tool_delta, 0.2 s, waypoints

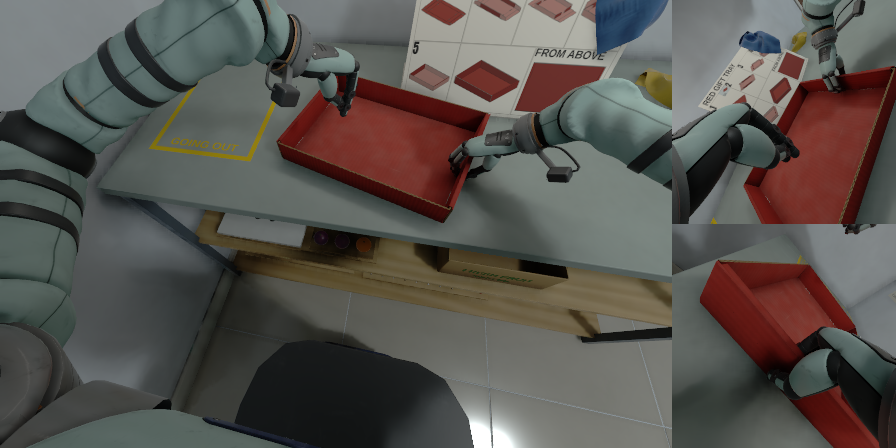R 241 437 334, -5 100 2, -92 -6 39, 3, tips 18 36 102, 14 51 104, 5 51 104. L -3 284 355, 11 99 7, -83 13 -54, 0, tips 11 -46 100, 17 -35 103, 3 -41 104. Base. Head 12 48. Camera 1235, -5 89 46, 100 5 0

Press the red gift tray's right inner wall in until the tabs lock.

R501499501500500501499t501506497i500497498m500498499 L500499500500500500500t503497499i500502499m501503499 B500500500 E499500
